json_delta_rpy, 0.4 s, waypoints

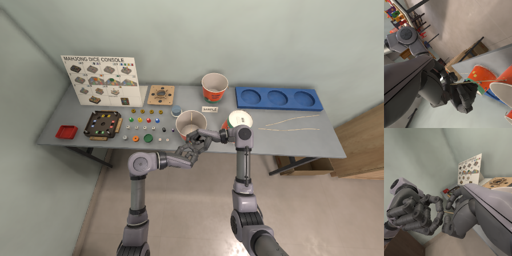R 435 7 1008, -60 69 -40, 71 69 13, 5, tips 15 32 109, 22 60 110, 5 43 74, -11 40 66, -27 38 60. L 432 -13 1033, 77 -63 -14, 63 68 37, 0, tips 15 -41 108, 21 -49 109, 5 -45 63, -12 -43 56, -28 -40 51. Base. Head 0 62. Camera 224 0 1596, 47 0 -88, 0 -100 0

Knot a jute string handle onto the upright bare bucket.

{"right": {"position": {"x": 0.0, "y": -0.1, "z": -0.1}, "grip": 0.00, "thumb": {"thumb_x": 0.0, "thumb_y": 6.0, "thumb_z": 0.0}, "index": {"index_x": -1.0, "index_y": -6.0, "index_z": 0.0}, "middle": {"middle_x": 0.0, "middle_y": 0.0, "middle_z": 0.1}, "ring": {"ring_x": -0.2, "ring_y": -0.1, "ring_z": 0.0}, "little": {"little_x": -0.2, "little_y": -0.4, "little_z": 0.4}}, "left": {"position": {"x": 0.2, "y": 0.1, "z": 0.1}, "thumb": {"thumb_x": 1.7, "thumb_y": -6.3, "thumb_z": -3.2}, "index": {"index_x": -1.0, "index_y": 6.4, "index_z": -4.3}, "middle": {"middle_x": 0.0, "middle_y": 0.0, "middle_z": -0.1}, "ring": {"ring_x": 0.1, "ring_y": 0.2, "ring_z": -0.2}, "little": {"little_x": 0.2, "little_y": -0.1, "little_z": -0.1}}, "base": {"forward": 0.0, "left": 0.2, "turn_left": 0.0}}
